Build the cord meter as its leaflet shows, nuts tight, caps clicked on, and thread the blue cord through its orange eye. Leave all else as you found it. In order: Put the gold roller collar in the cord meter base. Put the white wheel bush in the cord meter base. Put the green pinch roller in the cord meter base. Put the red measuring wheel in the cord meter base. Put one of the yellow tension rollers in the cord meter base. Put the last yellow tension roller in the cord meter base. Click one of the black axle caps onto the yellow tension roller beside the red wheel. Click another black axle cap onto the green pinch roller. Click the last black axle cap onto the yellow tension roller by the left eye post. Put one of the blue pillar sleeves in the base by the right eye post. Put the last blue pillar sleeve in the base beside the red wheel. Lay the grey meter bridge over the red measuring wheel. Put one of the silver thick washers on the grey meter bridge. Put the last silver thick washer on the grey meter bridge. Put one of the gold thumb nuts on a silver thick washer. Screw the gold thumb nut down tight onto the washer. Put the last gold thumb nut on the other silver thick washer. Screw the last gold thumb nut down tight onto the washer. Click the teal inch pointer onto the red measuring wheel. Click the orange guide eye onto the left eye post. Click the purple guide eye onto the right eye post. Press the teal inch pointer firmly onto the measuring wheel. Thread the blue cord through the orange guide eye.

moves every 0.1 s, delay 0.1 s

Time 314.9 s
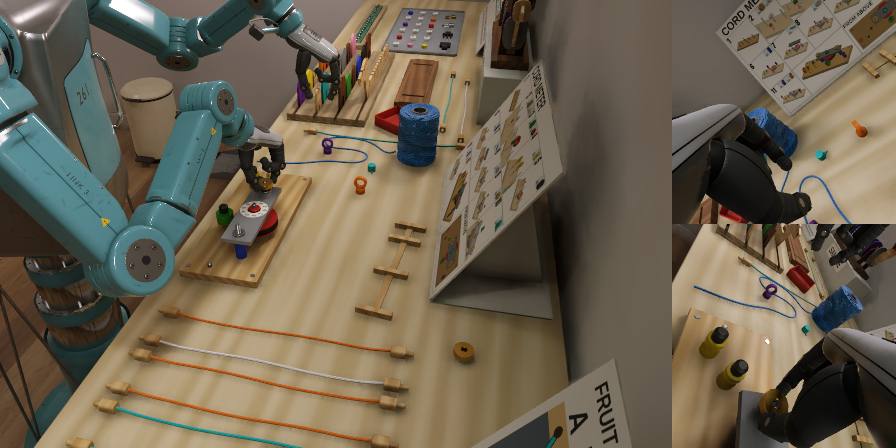C536 R464639475500600500569500572012t516527624i515566625m507544570e430620393 L489617526500600500401500511017t515475624i515431626m507456574e409603560

Rt496497500i504503500
Rt488501500i511499500
Rt484506500i516494500
Rt485508500i514492500
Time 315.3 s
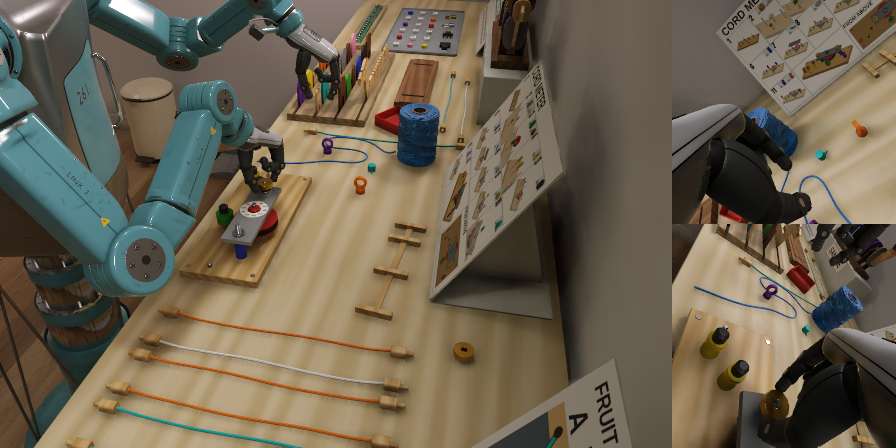C536 R464639475500600500569500572018t511523624i520570625m507544570e430620393 L489617526500600500401500511017t515475624i515431626m507456574e409603560

Rt494509499i506492499
Rt503511499i497490498
Rt509512499i493488497
Rt511507500
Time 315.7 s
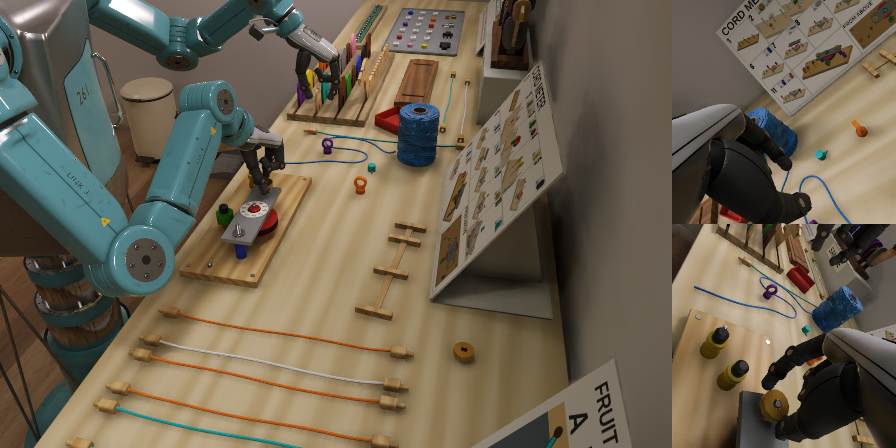C536 R464639475500600500569500572003t499534624i531559624m507544570e430620393 L489617526500600500401500511017t515475624i515431626m507456574e409603560

Ri495493498
Rt511506499i495493497
Rt511507499i494493497
Rt512507498i493493497
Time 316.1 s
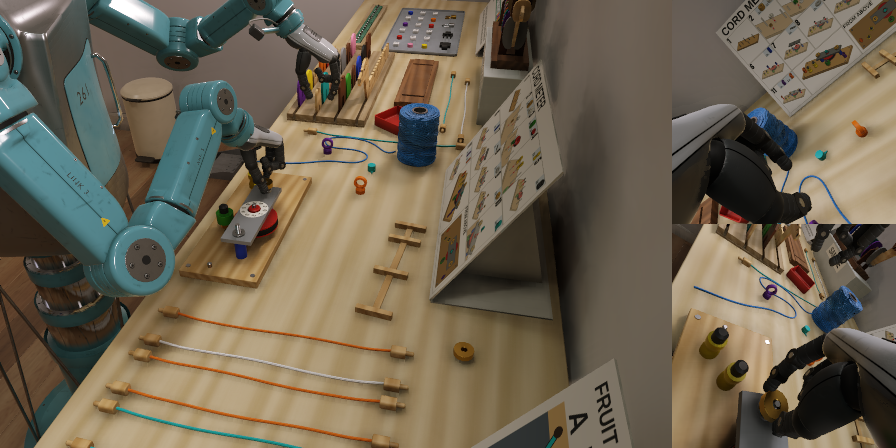C536 R464639475500600500569500572004t502533625i528560625m507544570e430620393 L489617526500600500401500511017t515475624i515431626m507456574e409603560

Rt512508497i492493496
Rt513509496i493492496
Rt512511496i494491496
Rt510512497
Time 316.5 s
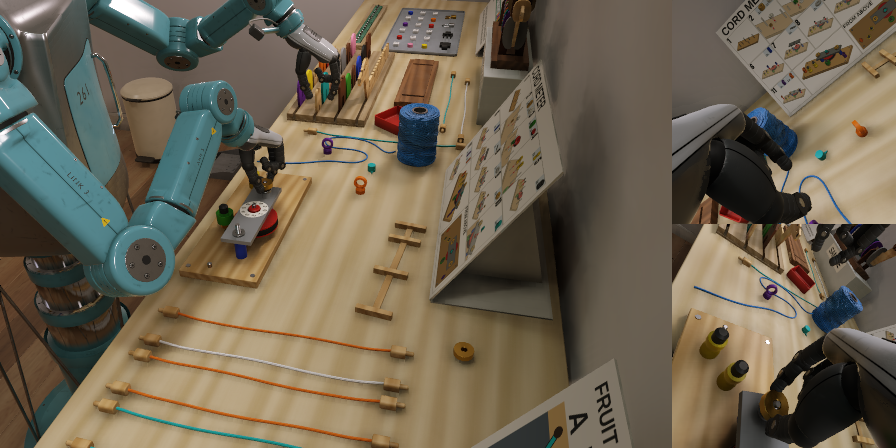C536 R464639475500600500569500572011t509528624i520564625m507544570e430620393 L489617526500600500401500511017t515475624i515431626m507456574e409603560

Rt505500500i497501500
Rt503497500i499503500
Rt502496500i499505500
Rt498497500i501503500
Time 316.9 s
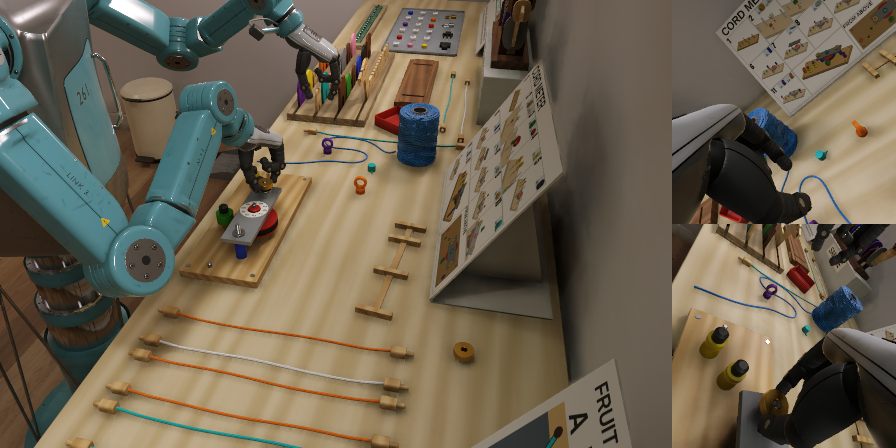C536 R464639475500600500569500572015t516526624i515567625m507544570e430620393 L489617526500600500401500511017t515475624i515431626m507456574e409603560

Rt491499500i508501500
Rt484504500i514496500
Rt484508500i515493500
Rt490509500i509492500
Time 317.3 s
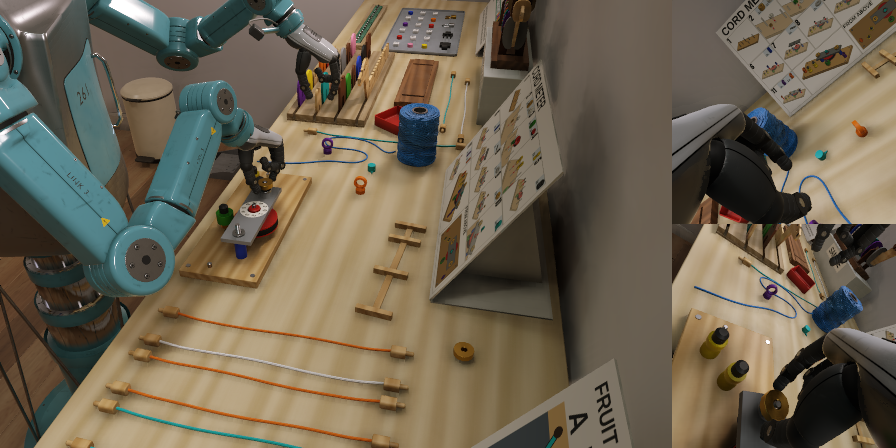C536 R464639475500600500569500572017t507524625i523569625m507544570e430620393 L489617526500600500401500511017t515475624i515431626m507456574e409603560

Rt500510499i501491499
Rt508512499i495489498
Rt510512499i493488497
Rt510507500i494492498
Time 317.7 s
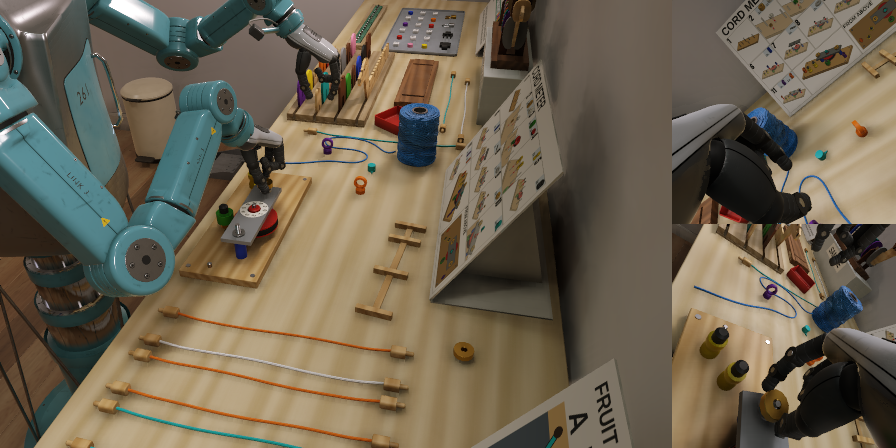C536 R464639475500600500569500572002t500534624i530559625m507544570e430620393 L489617526500600500401500511017t515475624i515431626m507456574e409603560

Rt510506499
Rt511506499i494493497
Rt512507498i494493496
Rt513508497i493493496
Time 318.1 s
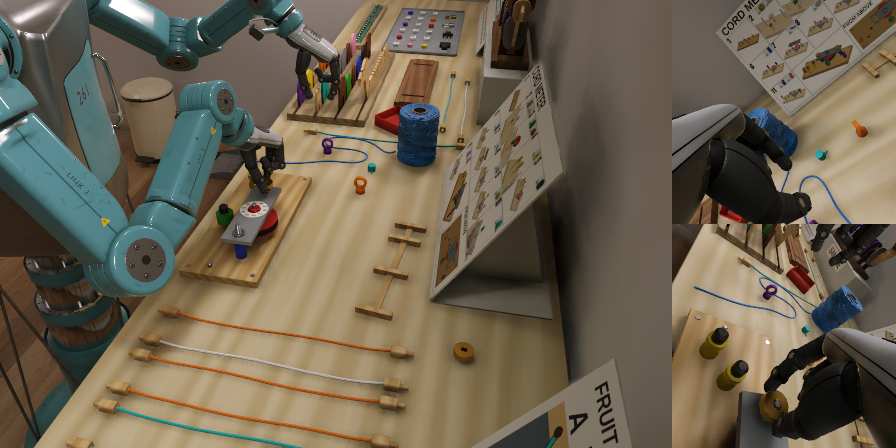C536 R464639475500600500569500572005t502532625i527560625m507544570e430620393 L489617526500600500401500511017t515475624i515431626m507456574e409603560

Rt513509497i493492496
R500500500t512510497i493491497
Rt511512497
Ri498489497
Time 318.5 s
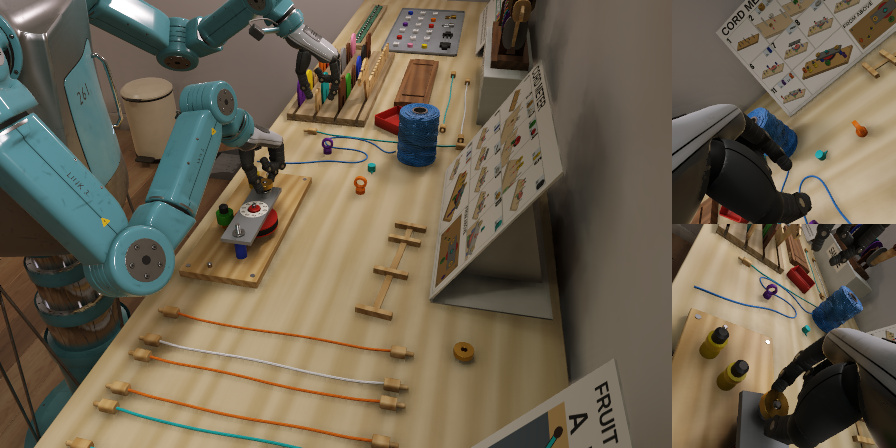C536 R464639475500600500569500572012t510527625i519565625m507544570e430620393 L489617526500600500401500511017t515475624i515431626m507456574e409603560

Rt504499500i498502500
Rt503496500i498505500
Rt501496499
Rt494498499i505502499
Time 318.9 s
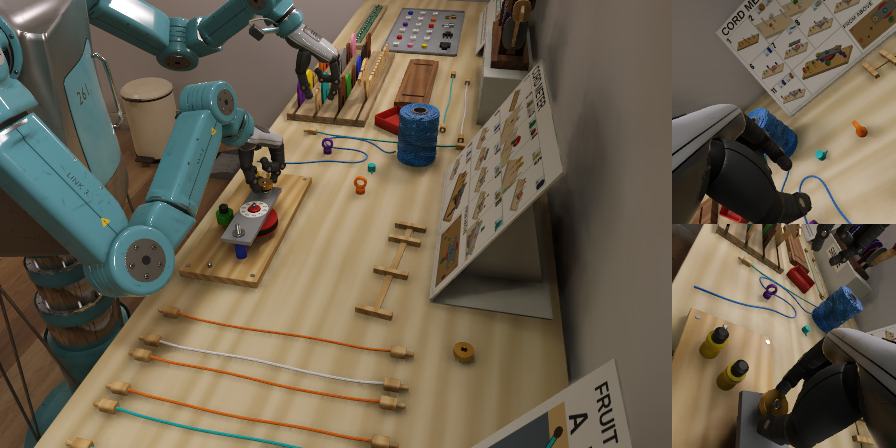C536 R464639475500600500569500572016t516525625i515568625m507544570e430620393 L489617526500600500401500511017t515475624i515431626m507456574e409603560

Rt487502500i513498500
Rt483507500i516494500
Rt487509500i512492500
Rt496510499i504491499
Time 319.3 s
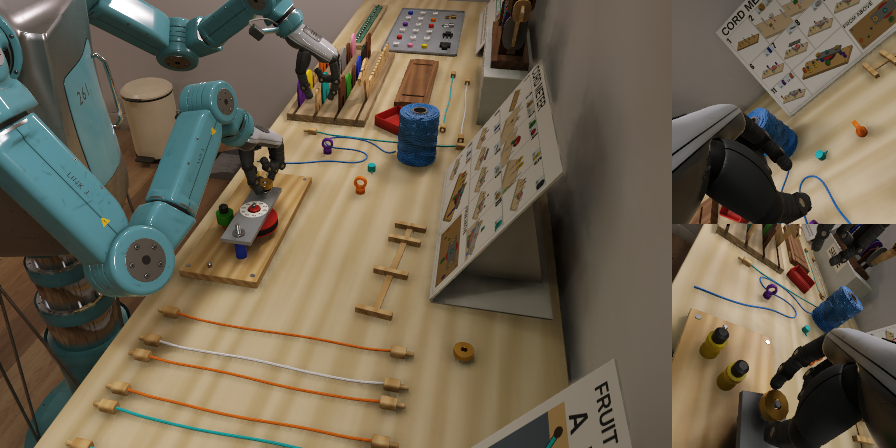C536 R464639475500600500569500572015t504525625i527568625m507544570e430620393 L489617526500600500401500511017t515475624i515431626m507456574e409603560

Rt505511499i497489498
Rt509512499i493488497
Rt511508500i494491498
Ri494492498
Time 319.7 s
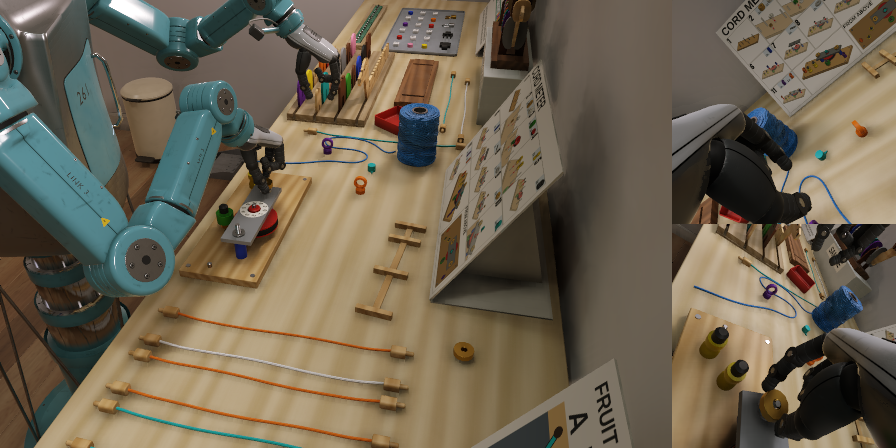C536 R464639475500600500569500572003t500534624i530559625m507544570e430620393 L489617526500600500401500511017t515475624i515431626m507456574e409603560

Rt511507499i494493497
Rt512507498i494493496
Rt513508498i493493496
Rt514509497i493492496
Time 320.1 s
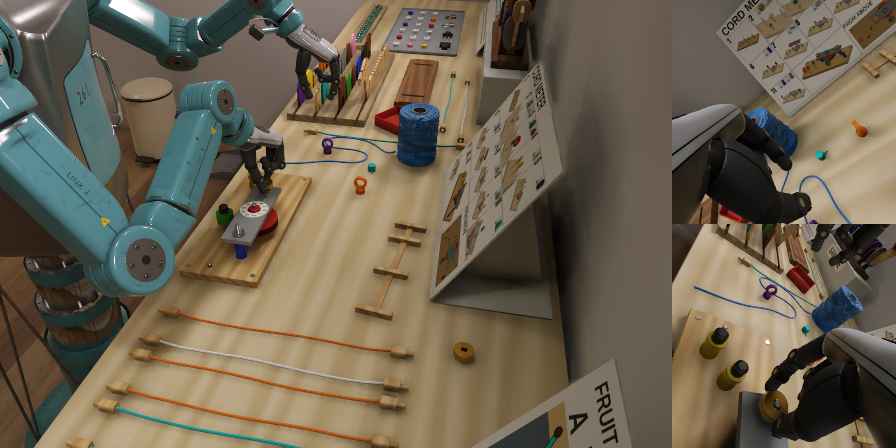C536 R464639475500600500569500572006t502531624i527561625m507544570e430620393 L489617526500600500401500511017t515475624i515431626m507456574e409603560

Rt514510497i493491497
Ri494490497
Rt511513497
Rt505500500i497500500
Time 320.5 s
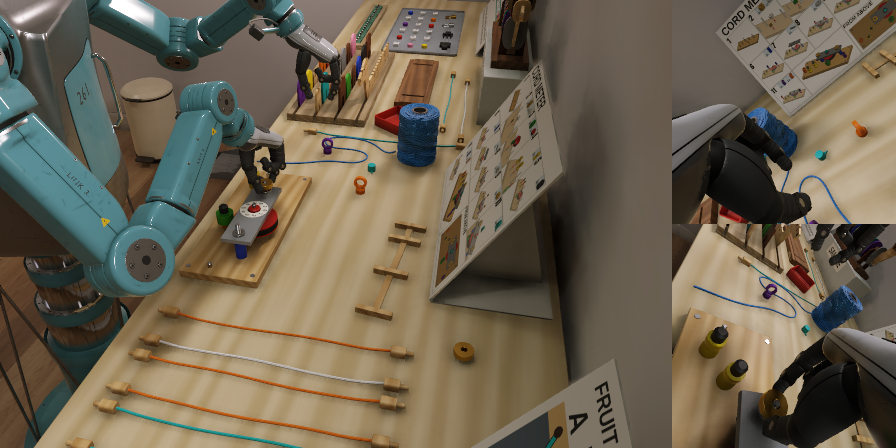C536 R465639475500600500569500572013t511527625i518566625m507544570e430620393 L489617526500600500401500511017t515475624i515431626m507456574e409603560

Rt503497500i499503500
Rt501496499i499504499
Rt497498499i503503499
Rt490501500i510500500
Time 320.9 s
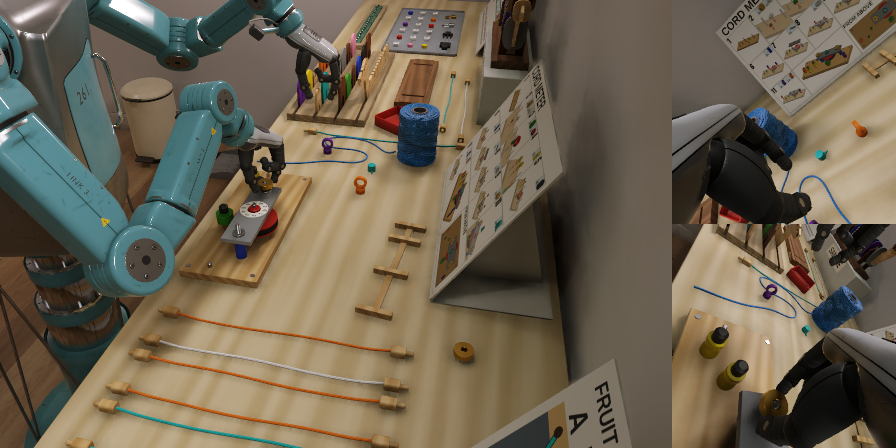C536 R464639475500600500569500572017t516524625i515569625m507544570e430620393 L489617526500600500401500511017t515475624i515431626m507456574e409603560

Rt484505500i515495500
Rt484508500i514492500
Rt492509500i507492500
Rt501510500i499491499
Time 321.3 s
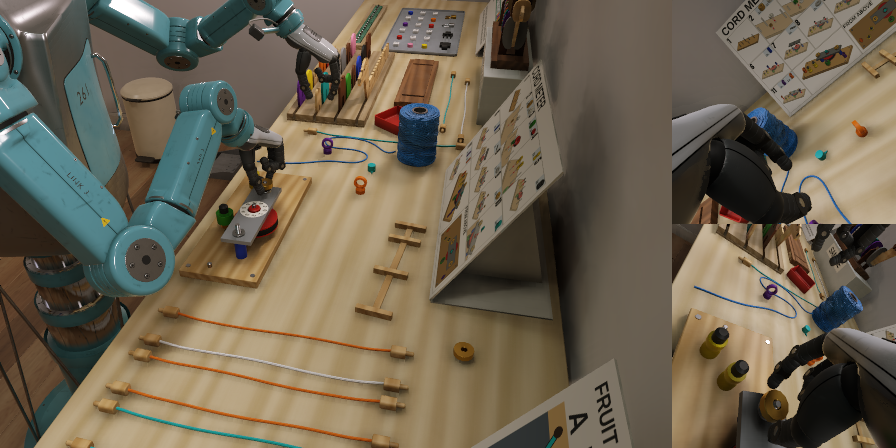C536 R464639475500600500569500572012t500527625i530565625m507544570e430620393 L489617526500600500401500511017t515475624i515431626m507456574e409603560

Rt509512499i494489498
Rt510511499i494489497
Rt510507499i495492497
Rt511506499i495493497
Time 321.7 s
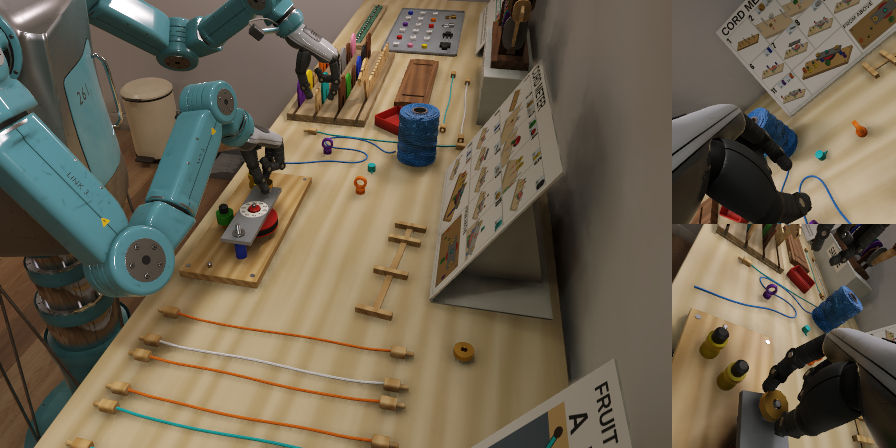C536 R464639475500600500569500572002t500535624i530559625m507544570e430620393 L489617526500600500401500511017t515475624i515431626m507456574e409603560

Rt512506499i494493497
Rt512507498i493493497
Rt512508497i492493496
Rt512509497i492492496
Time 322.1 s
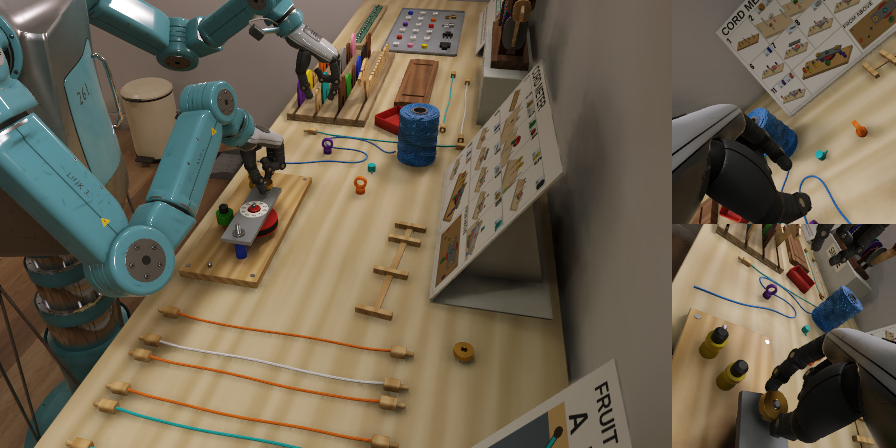C536 R464639475500600500569500572007t504531625i526562625m507544570e430620393 L489617526500600500401500511017t515475624i515431626m507456574e409603560

Rt512511497i494491497
hold
Rt508513496i499489497
Rt503498499i498503500
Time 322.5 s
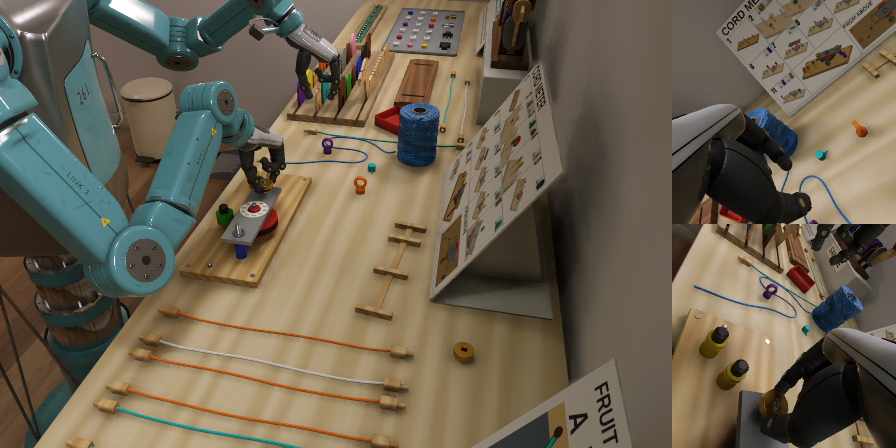C536 R464639475500600500569500572012t513528625i516565625m507544570e430620393 L489617526500600500401500511017t515475624i515431626m507456574e409603560

Rt502495499i498505500
Rt499496500i500505500
Rt493498500i507502500
Rt486503500i514497500
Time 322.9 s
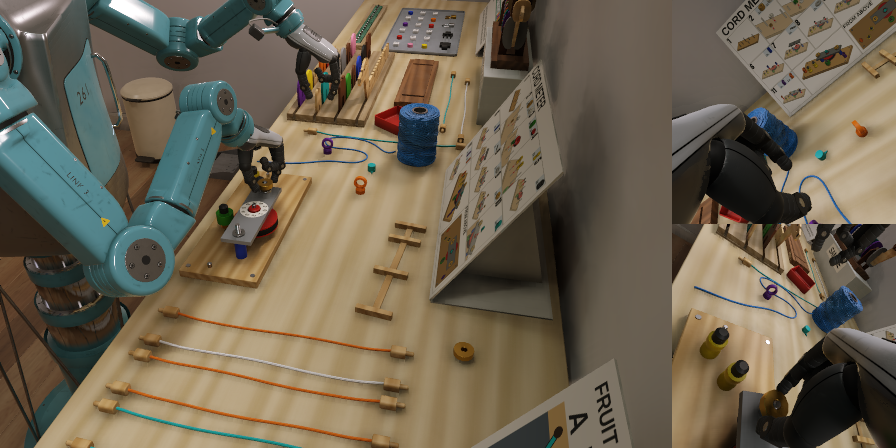C536 R464639475500600500569500572018t516524624i515569625m507544570e430620393 L489617526500600500401500511017t515475624i515431626m507456574e409603560

Rt484508500i516493500
Rt489509500i511492500
Rt497510500i502491499
Rt506511499i495489497
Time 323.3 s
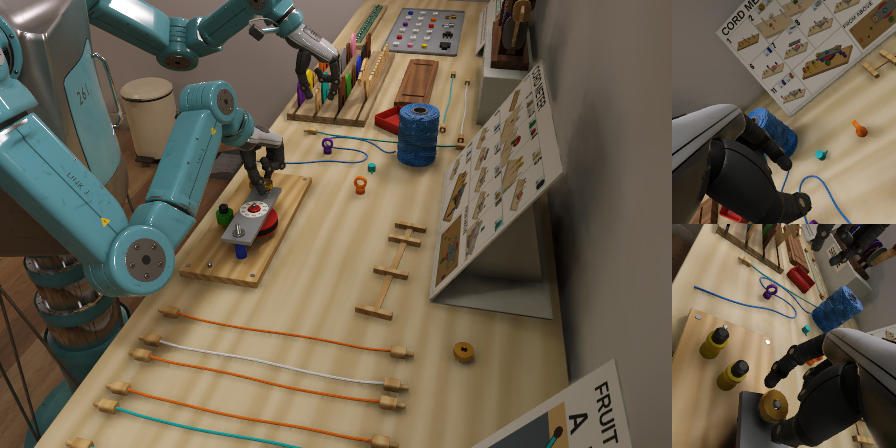C536 R464639475500600500569500572012t500528624i530565625m507544570e430620393 L489617526500600500401500511017t515475624i515431626m507456574e409603560

Rt510512499i493488497
Rt510507500i494492498
Rt510506500i495493498
Rt511506499i494493497
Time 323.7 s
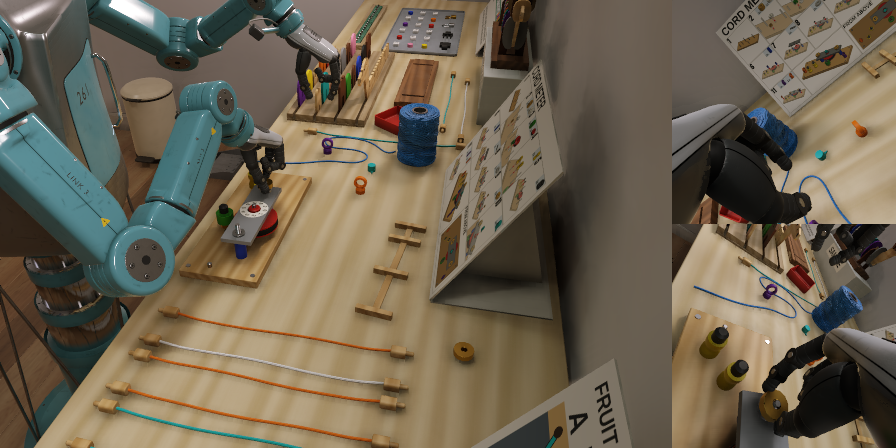C536 R464639475500600500569500572002t501534624i529559625m507544570e430620393 L489617526500600500401500511017t515475624i515431626m507456574e409603560

R500501500t512507498i494493497
Rt512508497i493493496
Rt513509497i493493496
Rt513510497i493491497
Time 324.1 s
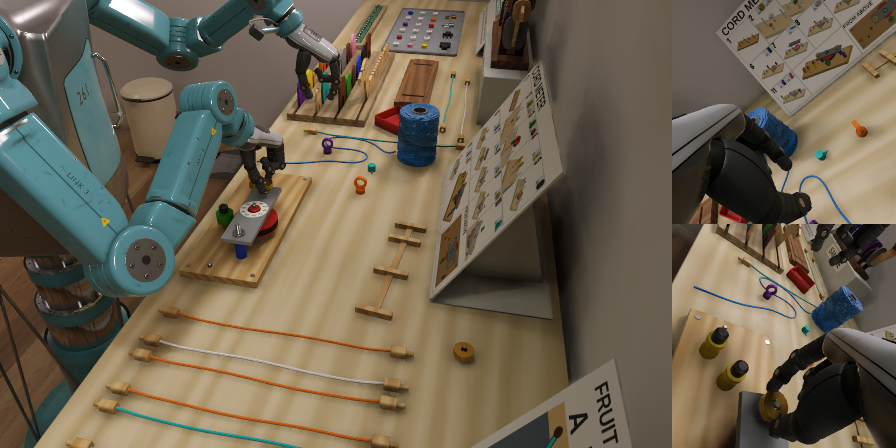C536 R464639475500600500569500572007t504531625i526561625m507544570e430620393 L489617526500600500401500511017t515475624i515431626m507456574e409603560

Rt512511497i495490497
hold
Rt504500500i498501500
Rt503497500i499504500
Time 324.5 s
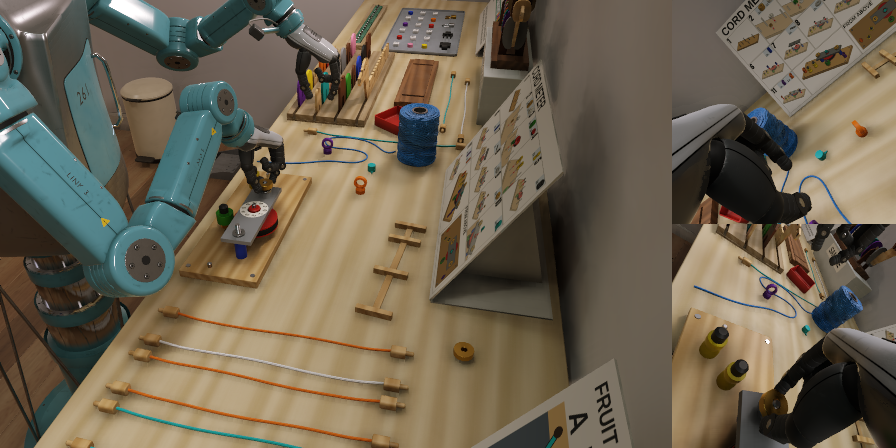C536 R464639475500600500569500572012t514527625i516565625m507544570e430620393 L489617526500600500401500511017t515475624i515431626m507456574e409603560

Rt502496499i499505499
Rt496498499i504503499
Rt488501500i510499500
Rt483506500i515495500
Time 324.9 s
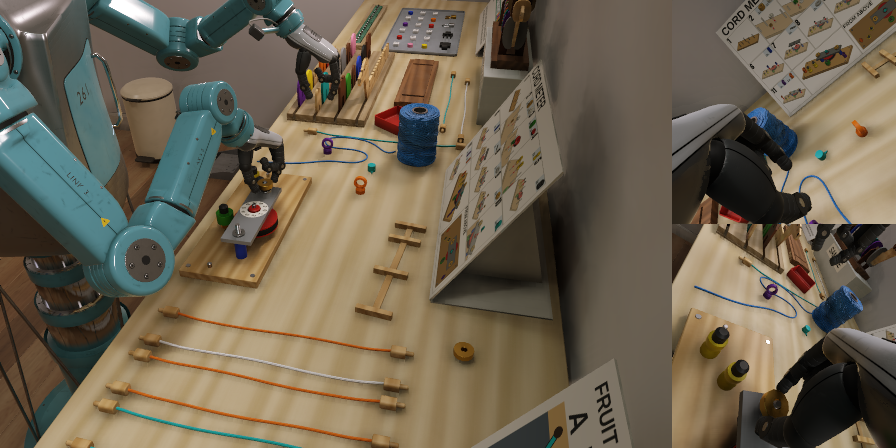C536 R464639475500600500569500572018t516524624i515569625m507544570e430620393 L489617526500600500401500511017t515475624i515431626m507456574e409603560

Rt485508500i513492500
Rt494509500i506492500
Rt503511500i498490499
Rt509512499i493488497
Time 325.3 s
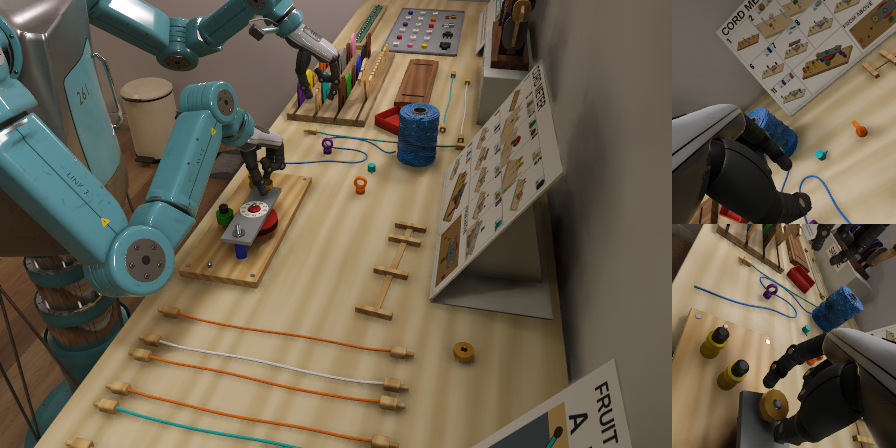C536 R464639475500600500569500572008t498531624i532562625m507544570e430620393 L489617526500600500401500511017t515475624i515431626m507456574e409603560

Rt511508499
Ri495492497
Rt511507499i495493497
Rt511507499i493493497
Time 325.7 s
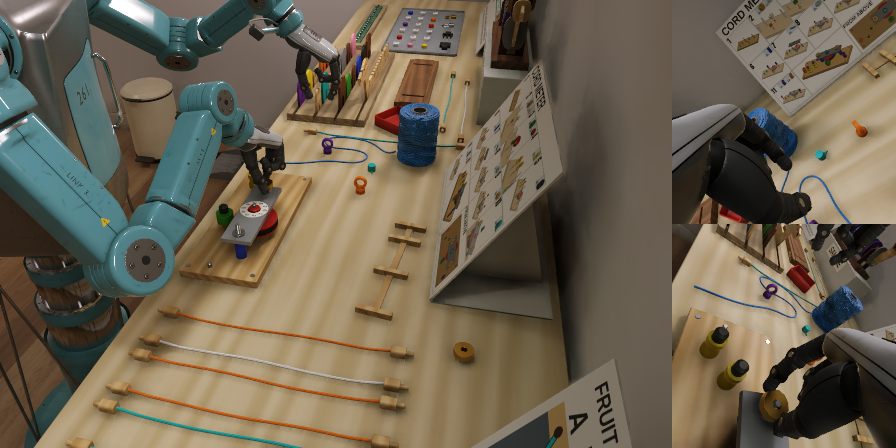C536 R464639475500600500569500572003t501533624i529559625m507544570e430620393 L489617526500600500401500511017t515475624i515431626m507456574e409603560

Rt512507498i492493497
Rt513508497i492492496
Rt513510497i493491497
Rt512512497i495490497
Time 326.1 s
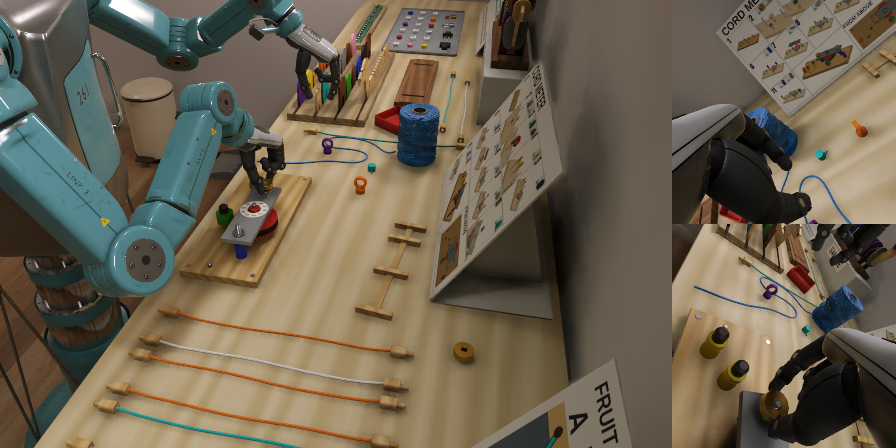C536 R464639475500600500569500572010t506529625i522564625m507544570e430620393 L489617526500600500401500511017t515475624i515431626m507456574e409603560

Rt511513497i497489497
Rt506501499i498500499
Rt504498499i499503499
Rt502497499i499504500
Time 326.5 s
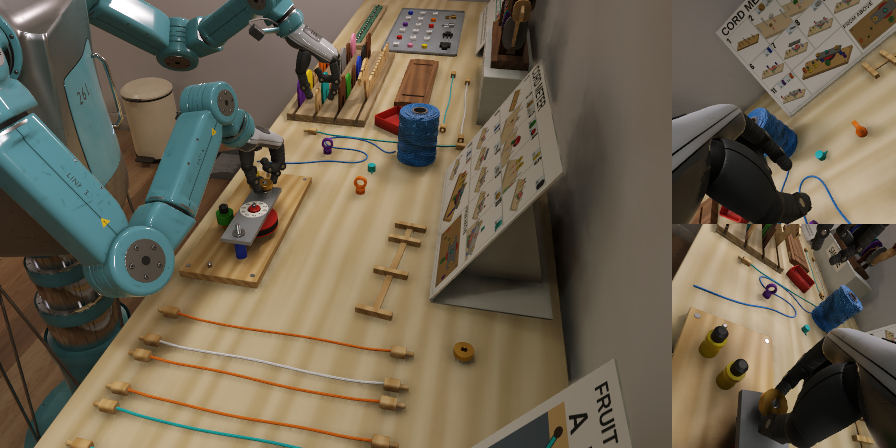C536 R465639475500600500569500572014t515526625i515566625m507544570e430620393 L489617526500600500401500511017t515475624i515431626m507456574e409603560

Rt499498500i502503500
Rt491500500i508500500
Rt484504500i514496500
Rt484508500i515493500
